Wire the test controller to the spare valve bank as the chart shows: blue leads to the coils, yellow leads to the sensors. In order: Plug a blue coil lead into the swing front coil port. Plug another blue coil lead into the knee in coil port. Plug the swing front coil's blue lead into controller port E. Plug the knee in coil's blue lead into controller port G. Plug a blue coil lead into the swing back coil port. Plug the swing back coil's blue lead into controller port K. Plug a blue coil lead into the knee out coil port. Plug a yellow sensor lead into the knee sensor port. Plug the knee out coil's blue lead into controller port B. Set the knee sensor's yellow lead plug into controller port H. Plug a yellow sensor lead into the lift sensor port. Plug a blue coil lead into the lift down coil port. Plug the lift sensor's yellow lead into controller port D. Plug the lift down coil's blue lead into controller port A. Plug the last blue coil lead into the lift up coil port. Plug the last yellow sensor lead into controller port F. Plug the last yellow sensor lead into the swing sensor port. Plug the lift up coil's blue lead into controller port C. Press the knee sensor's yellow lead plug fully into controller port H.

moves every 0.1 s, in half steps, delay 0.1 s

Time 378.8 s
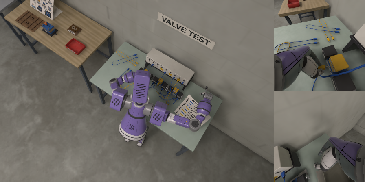C566 R673970455459578547590543507014t515527624i515568625m507543574r490540566e633928364 L530999532552585511577459452001t516465623i517441624m507455562r490457556e456988489

hold
hold
L500498502500494502500
L500498502500490502500
L502498504500492500500
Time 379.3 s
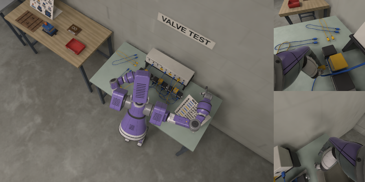C566 R673970456459578547590543507014t515527624i515568625m507543574r490540566e633928364 L531999532551585512578459453001t516465623i517441624m507455562r490457556e457988489

L503500506500494500500
L503500508
L505500508t504482493
L507500507
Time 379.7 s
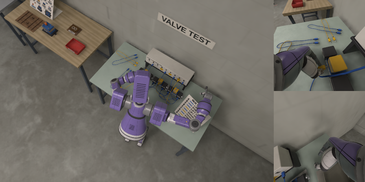C566 R673970455459578547590543507014t515527624i515568625m507543574r490540566e633928364 L531999534551585515580460456001t516465623i517441624m507455562r490457556e459988489

L507502507
L505502506
L503500506
hold
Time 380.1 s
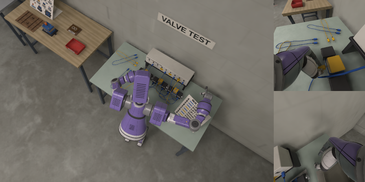C566 R673970455459578547590543507014t515527624i515568625m507543574r490540566e633928364 L532999535550585515580460456001t516465623i517441624m507455562r490457556e460988490

hold
hold
L504500504t505478490i503522490
L507500505502498500500t505476490i503523490
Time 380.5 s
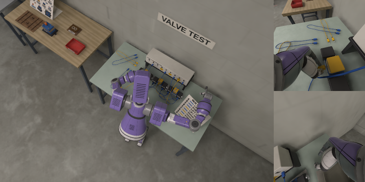C566 R673970455459578547590543507014t515527624i515568625m507543574r490540566e633928364 L532999535550585515580460456001t516464623i517441624m507455562r490457556e461988490

L509500507t505475490i503525489
L509500507500498500500t504476490i501526488
L511498509500498498500t505477490
L511498511500498498500
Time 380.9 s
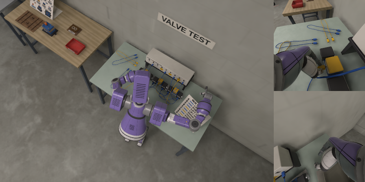C566 R673970455459578547590542507014t515527624i515568625m507543574r490540566e633928364 L533999536550585516581460457000t515463623i517441625m507455562r490457556e462988490

L513498513
L513498513
L511500511
hold
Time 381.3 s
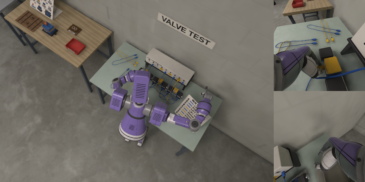C566 R673970455459578547590542507014t515527624i515568625m507543574r490540566e633928364 L534999537550585516582460458000t514463623i516440625m507455562r490457556e463987490

hold
L504498504
L502498500t506482493i503521491
L502498500t502494498i501507498
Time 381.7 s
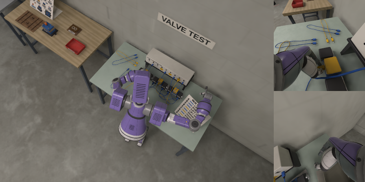C566 R673970455459578547590542507014t515527624i515568625m507543574r490540566e633928364 L534999537550585516581460458000t514463623i516440625m507455562r490457556e463987490

L500498498t499500500i501500500
L500496498t500501500i501499500
L498494496t500502500i500499500
L485482490500500502500t500502500i500499500
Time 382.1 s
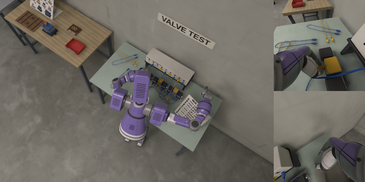C566 R673970455459578547590543507014t515527624i515568625m507543574r490540566e633928364 L534999537550585516581460458003t514465623i516437625m507455562r490457556e463988490

L468472485502502504500t500506500i500496499m500501502r500501502
L436472499505508510500t500507501i499495500m500501506r500501505e444478504
L408480520508514517500t501506501i499497500r500501505e422468502
L390494540510518521500t501504501m499500506r500501506e413466495
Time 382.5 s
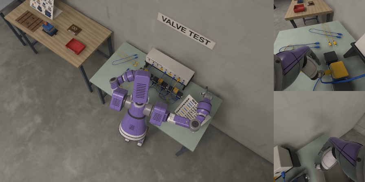C566 R673970455459578547590543507014t515527624i515568625m507543574r490540566e633928364 L524999536547587517581465454011t514471623i516433625m507456566r490458559e456986490

L388512548510518523500m499501506r500501505e416470487
L393526556512518523500r500501504e426472484
L400532561512518521500e436474481
L406540560512518519500i499500500m500499502e448482481
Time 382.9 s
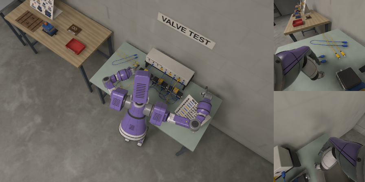C566 R673970455459578547590543507014t515527624i515568625m507543574r490540566e633928364 L501999547535592518579482441013t515473624i515433625m506457573r490460565e439979488

L414548557514516519500r500500501e458488480
L429550548514514517500
L444542540511510511500
L468536523507506507500
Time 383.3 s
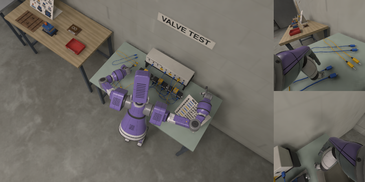C566 R673970456459578547590542507014t515527624i515568625m507543574r490540566e633928364 L484999558525594523572497431014t515473624i515433625m506456574r490460566e430976484

L489526513
hold
L500504502
hold
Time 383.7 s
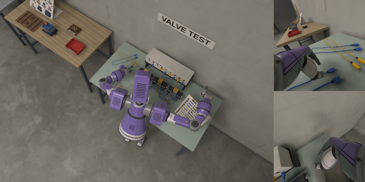C566 R673970455459578547590543507014t515527624i515568625m507543574r490540566e633928364 L481999561524594524571500430014t515473624i515433625m506456574r490460566e430977483

hold
L507506507t500499500i500501500
L516514516t501493499i501507499m500500499r500500499
L525524526t500498500i500502500m500500501r499500500
L527534527t501494499i501506499m500501500r500500499
L526540521t501488497i502512497m500500497r500500497
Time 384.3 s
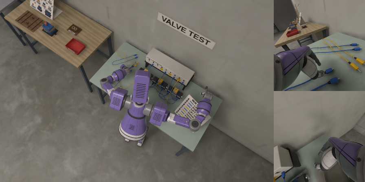C566 R673970455459578547590542507014t515527624i515568625m507543574r490540566e633928364 L483999564524594524571500430008t515469624i515437625m506456574r490460566e434979485

L518536514500500500500t500502500i500499500m500500501r500500501
L509528507t499505501i499495501m500500501r500500501
L504518502m500500502
L502510500t499504501
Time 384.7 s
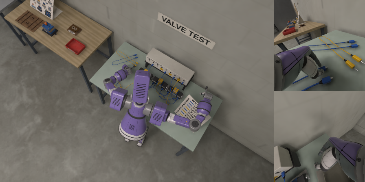C566 R673970456459578547590543507014t515527624i515568625m507543574r490540566e633928364 L487999567524594524571500430005t516468623i516438624m506457574r490460566e441983486

hold
hold
Lt500498500i500501500
Lt501494499i501504499
Lt500498500i500501500
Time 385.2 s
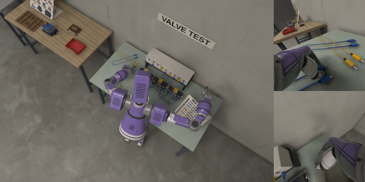C566 R673970455459578547590543507014t515527624i515568625m507543574r490540566e633928364 L488999567524594524571500430009t515471624i515436625m506457574r490460566e442984486

Lt500495499i500504499m500500499
Lt501489497i501510497m500500497r500500497
Lt500497501i500502501m500500501r500500501
Lt500499500i500500501m500500501r500500501
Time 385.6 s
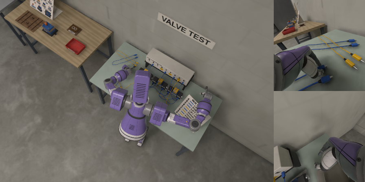C566 R673970455459578547590543507014t515527624i515568625m507543574r490540566e633928364 L488999567524594524571500430002t515465623i516440624m506457572r490460564e442984486

Lt501492497i501508497m500500499r500500499
Lt502483493i503517493m500500497r500500497
Lt502481493i503519492m500500497
Lt502480493m500500497r500500497
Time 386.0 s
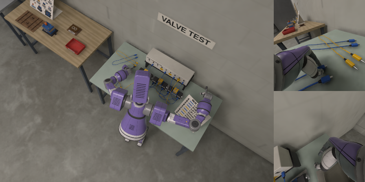C566 R673970456459578547590543507014t515527624i515568625m507543574r490540566e633928364 L488999567524594524571500430001t515465623i516441624m506456572r490460563e442984486

L500498500i503519493m500500497r500500497
L500496500m500500497
L498488500i504519492m500500497r500499497
L498480500e490486505
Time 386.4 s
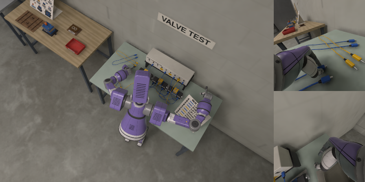C566 R673970456459578547590543507014t515527624i515568625m507543574r490540566e633928364 L488999567524594524571500430000t515464624i516441625m507456568r490460560e442984486

L496470498m500500497r500499497
L496460496
L495454494m500500497r500499498
L498454496
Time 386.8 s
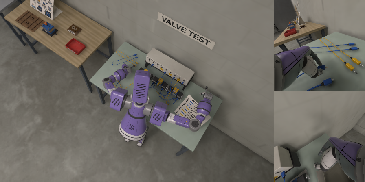C566 R673970456459578547590543507014t515527624i515568625m507543574r490540566e633928364 L487999567524594524571500430000t514464623i519442625m507456565r490458557e439981487

L498462498t505481493m500499498r500499499
L498476498
L498486498
Lt506480492
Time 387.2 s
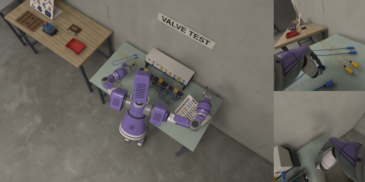C566 R673970456459578547590543507014t515527624i515568625m507543574r490540566e633928364 L486999566524594524571500430001t514464624i519442625m507455563r490457556e436978487

hold
hold
hold
hold
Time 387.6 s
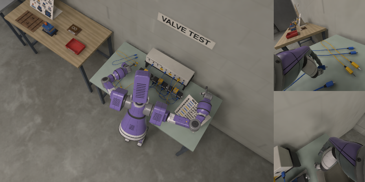C566 R673970456459578547590543507014t515527624i515568625m507543574r490540566e633928364 L486999566524594524571500430001t515464623i519441625m507455563r490457556e436978487

L504486500498500498500t506481493i500519492
L507468493496498496500
L519446474491494491500e491480507
L535434450484490486500e495478509
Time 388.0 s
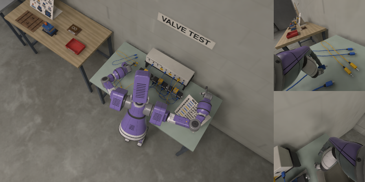C566 R673970456459578547590543507014t515527624i515568625m507543574r490540566e633928364 L487999565525594523572497431001t517464624i518441625m507455563r490457556e436977487

L557434428482484484500e509490511
L573450412482482486500e530506513
L590464404485480488500e552520519
L599476411489478493500e575528520
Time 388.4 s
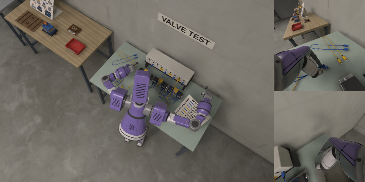C566 R673970455459578547590543507014t515527624i515568625m507543574r490540566e633928364 L500999549534593516578482441001t518464624i518441625m507455563r490457556e437975489

L610492414492478497500e601534520
L616502419494478501500e610506531
L615516428499480506500e611462545
L608526436501480510500e615444544
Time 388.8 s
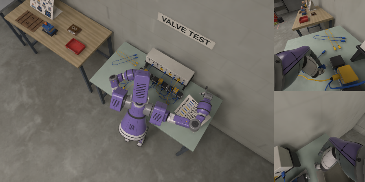C566 R673970455459579547590542507014t515527624i515568625m507543574r490540566e633928364 L523999532533593517586478455001t518464624i518441625m507455563r490457556e455979494

L593542448501482512500e615468520
L574556462501486510500e600504495
L548552479501492506500e565516487
L525544491500496504500
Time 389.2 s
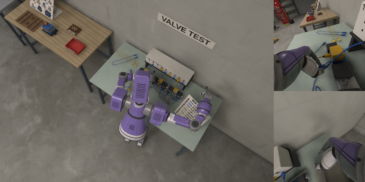C566 R673971455459579547590543507014t515527624i515568625m507543574r490540566e633928364 L541999522523595522593486465001t518464624i518441625m507455563r490457556e478973499

L508534501
L502532502t501481492
L502526502
L500520502
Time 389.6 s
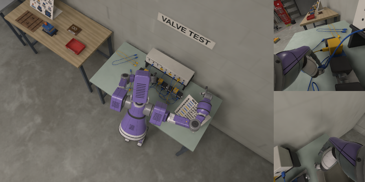C566 R673970456459578547590542507014t515527624i515568625m507543574r490540566e633928364 L543999522522595522593487466001t518464624i518441625m507455563r490457556e484976497

L502516502
L502514502
hold
hold
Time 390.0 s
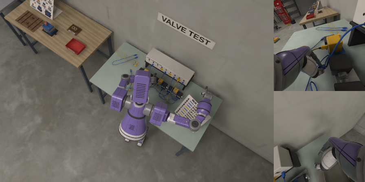C566 R673970455459578547590543507014t515527624i515568625m507543574r490540566e633928364 L543999522522595522593487466001t518464623i517441625m507455563r490457556e484978496

hold
hold
hold
L498500500500522498500
L498502502500542498500
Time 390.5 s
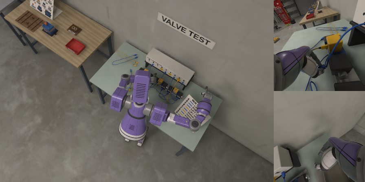C566 R673970455459578547590543507014t515527624i515568625m507543574r490540566e633928364 L543999522522595522593486465001t518464623i517441625m507455563r490457556e484978496

L496502504500538500500e467484514
L498500504498522500500
L502500504
L505502506500502500500
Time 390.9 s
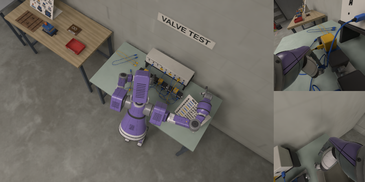C566 R673970456459578547590543507014t515527624i515568625m507543574r490540566e633928364 L543999523527595515582486444001t518464623i517441625m507455563r490457556e478976498

L505502508
L505500506
L504500504
L502500504t501481493
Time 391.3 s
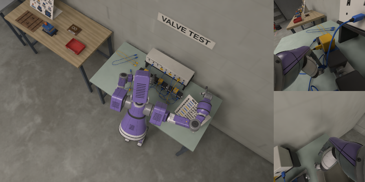C566 R673970456459578547590543507014t515527624i515568625m507543574r490540566e633928364 L544999524527595515582486444001t518464623i517441625m507455563r490457556e479976498

L502500504
hold
hold
L504500502t502478491i503523490
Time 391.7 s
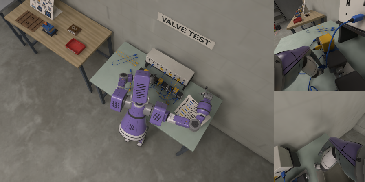C566 R673970455459578547590542507014t515527624i515568625m507543574r490540566e633928364 L544999524527595515582486444001t517464624i517441625m507455563r490457556e479976498

L508498503500496500500t502476489i503525488
L508498503500494500500t503474489i505526488
L508500503500494498500
L511502505i505527487
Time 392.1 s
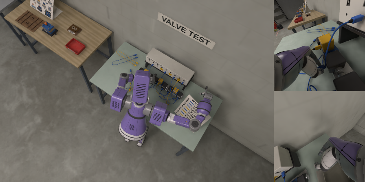C566 R673970455459578547590542507014t515527624i515568625m507543574r490540566e633928364 L545999525526595516583486447001t516464623i516441625m507455563r490457556e481976498

L511502507500496500500
L513500509
L513500513
hold
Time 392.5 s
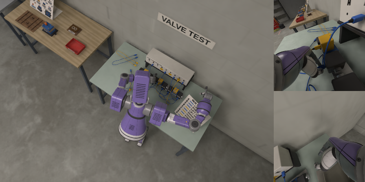C566 R673970455459578547590542507014t515527624i515568625m507543574r490540566e633928364 L546999525525595516585486449000t515463623i516440625m507455563r490457556e482976497

hold
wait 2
L509500505
L509500507
L511500509
